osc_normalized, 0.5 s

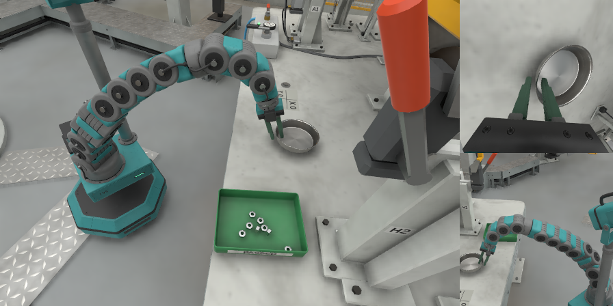R 538 532 29, 25 27 -93, 63 69 36, 21. Camera 872 37 579, -50 43 -75, 62 79 4

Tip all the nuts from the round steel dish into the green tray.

[-0.015, -0.021, 0.061, 0.000, 0.000, 0.000, 0.32]
